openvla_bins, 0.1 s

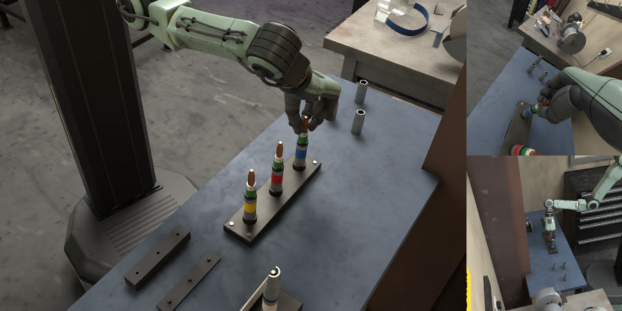R 147 -65 943, 0 72 69, 77 -45 46, 8, tips 20 43 148, 31 70 149, 8 70 148, -13 51 68. Base. Camera 767, 0 -71 -70

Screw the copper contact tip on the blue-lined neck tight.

128 128 127 128 104 105 16 128 128 128 128 128 128 128 128 128 128 128 128 128 128 128
